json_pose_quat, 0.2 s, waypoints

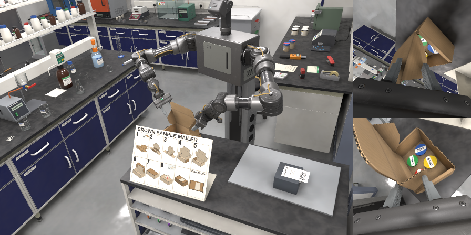R 469 -85 1047, -2 66 -75, 91 -29 -29, 46. L 461 113 1045, 4 -66 -75, 87 39 -30, 46. Base. Camera 1415 1117 1995, -53 -65 -54, -73 68 -9
{"right": {"position": [0.469, -0.085, 1.047], "rotation": [0.303, -0.783, -0.511, -0.184], "gripper": 0.046}, "left": {"position": [0.461, 0.113, 1.045], "rotation": [0.196, 0.467, 0.810, -0.296], "gripper": 0.046}, "base": [0.000, 0.000, 0.000]}

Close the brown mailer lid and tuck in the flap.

{"right": {"position": [0.476, -0.084, 1.043], "rotation": [0.321, -0.791, -0.499, -0.149], "gripper": 0.045}, "left": {"position": [0.468, 0.113, 1.040], "rotation": [0.166, 0.455, 0.816, -0.316]}, "base": [0.000, 0.000, 0.001]}
